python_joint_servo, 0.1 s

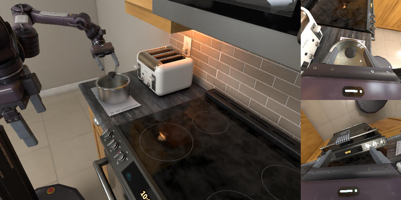R joints 160 35 -130 109 -72 48 126, 439 -169 324, 12 7 -99, -50 87 0, 110. L joints 77 135 -84 119 -43 44 -126, 317 463 168, 60 -50 -63, -64 -77 0, 75. Torso joints 768. Camera 798 -470 646, -23 80 -56, 96 27 0
right.servo_j([2.793, 0.609, -2.262, 1.911, -1.261, 0.840, 2.196])
right.gripper.move(0.110)
left.servo_j([1.346, 2.351, -1.468, 2.078, -0.759, 0.777, -2.203])
left.gripper.move(0.075)
torso.move(0.768)

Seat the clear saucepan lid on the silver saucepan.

right.servo_j([2.793, 0.607, -2.262, 1.908, -1.262, 0.842, 2.195])
left.servo_j([1.321, 2.399, -1.345, 2.045, -0.846, 0.884, -2.210])
